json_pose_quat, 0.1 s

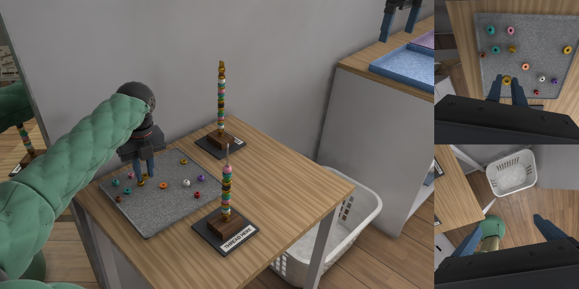R 594 -440 363, 0 0 -100, 0 -100 0, 110. L 779 244 90, 0 1 -100, -14 -99 -1, 20. Base. Camera 106 528 712, 64 -49 -60, -60 -80 1
{"right": {"position": [0.594, -0.440, 0.363], "rotation": [0.001, -1.000, 0.001, 0.001], "gripper": 0.110}, "left": {"position": [0.779, 0.244, 0.090], "rotation": [0.003, -0.997, 0.071, 0.000], "gripper": 0.020}, "base": [0.000, 0.000, 0.000]}

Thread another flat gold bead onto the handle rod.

{"right": {"position": [0.594, -0.441, 0.363]}, "left": {"position": [0.764, 0.236, 0.134], "rotation": [0.003, -0.997, 0.075, 0.001], "gripper": 0.017}}
